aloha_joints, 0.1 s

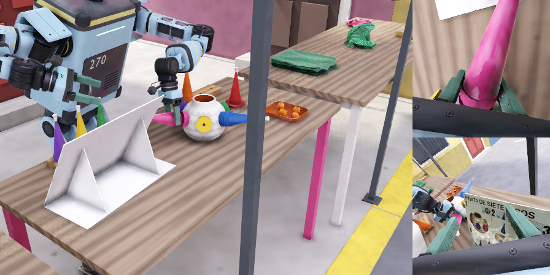R joints 72 121 -66 136 -1 24 -78, 363 -360 324, 68 64 -36, 60 -77 -22, 84. L joints 98 17 -96 109 -116 77 -24, 418 -19 97, 20 -16 -97, -85 47 -25, 56. Torso joints 462. Base. Camera 1206 -1279 797, -40 79 -46, 89 46 0
[1.710, 0.298, -1.672, 1.902, -2.023, 1.336, -0.420, 0.51, 1.254, 2.107, -1.156, 2.366, -0.024, 0.414, -1.354, 0.76, 0.462, 0.000, 0.000, 0.000]

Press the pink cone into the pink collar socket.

[1.707, 0.323, -1.676, 1.900, -2.022, 1.326, -0.440, 0.40, 1.253, 2.107, -1.156, 2.367, -0.025, 0.414, -1.353, 0.76, 0.462, 0.000, 0.000, 0.000]
